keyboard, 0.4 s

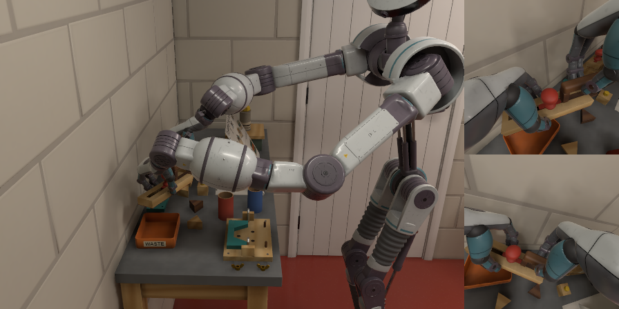R -183 608 1381, -9 98 -16, -88 0 48, 18, tips 22 37 153, 29 75 154, 6 76 154. L -233 662 1290, 20 92 33, 87 -2 -49, 52, tips 21 -19 153, 29 -91 154, 6 -91 154. Base. Camera 815, 0 39 92, 100 0 0

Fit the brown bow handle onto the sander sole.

R> a17 r1 s32 x15 L> x15
